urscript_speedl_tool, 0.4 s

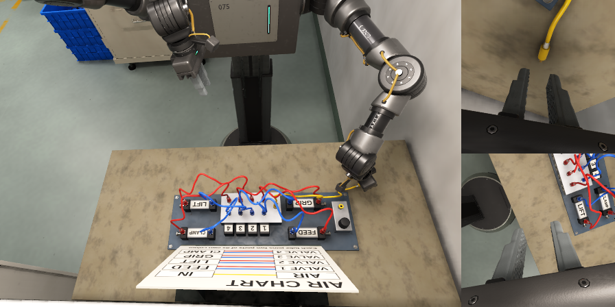R -135 554 535, 20 97 -12, -16 -9 -98, 30. L 388 966 406, 38 91 14, -34 0 94, 22. Base. Camera 1048, -9 87 49, 99 11 0

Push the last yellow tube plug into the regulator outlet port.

speedl(in_tool([0.000, 0.000, 0.000, 0.00, 0.00, 0.00]), a=5) # right
rq_move(186) # right
speedl(in_tool([0.006, 0.009, 0.053, -0.01, 0.16, -0.01]), a=5) # left
rq_move(204) # left
set_base([0.000, 0.000, 0.000])
